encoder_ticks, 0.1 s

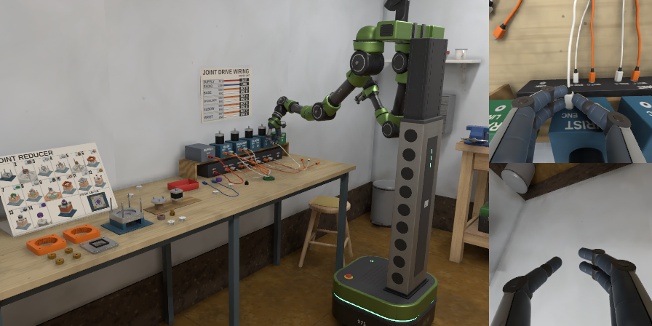R joints 23 3 138 -46 -80 -97, 491 -495 1170, 69 -41 -59, 34 91 -23, 25, tips 0 -21 145, 12 20 146, -12 20 146. L joints -14 41 56 -41 -97 -86, 711 137 949, 9 -1 -100, 11 99 0, 6, tips 0 10 143, 12 -13 145, -12 -13 147. Torso joints 678. Base. Camera -945 2137 1443, 67 -71 -24, -73 -69 0
2306,2080,3614,1523,1136,943,25,0,-21,145,12,20,146,-12,20,146,1888,2520,2685,1585,950,1074,6,0,10,143,12,-13,145,-12,-13,147,678,0,0,2048

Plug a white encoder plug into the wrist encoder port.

2305,2080,3612,1521,1136,944,24,0,-21,145,12,20,147,-12,20,146,1888,2515,2693,1584,953,1077,0,0,0,138,12,-3,141,-12,-1,142,678,0,0,2048
